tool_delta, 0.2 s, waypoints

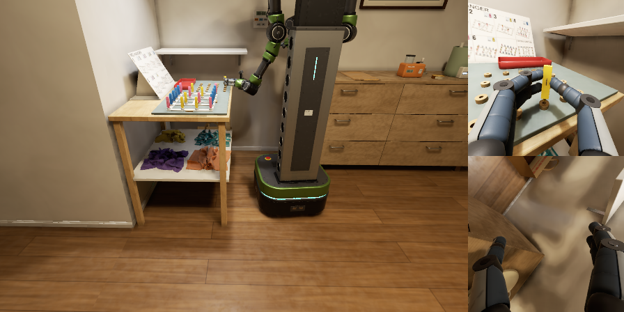R 343 220 1912, -36 73 58, -66 -64 39, 126, tips 0 -75 146, 12 74 147, -12 74 147. L -52 363 1754, -86 -6 50, 50 0 87, 8, tips 0 13 145, 12 -11 146, -12 -11 146. Base. Camera 1188, 0 48 88, 100 0 0

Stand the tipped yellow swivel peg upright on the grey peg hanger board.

R500500500i500500500m500500500 L493500499500500500492t500486494i500511495m500510496 B500500500
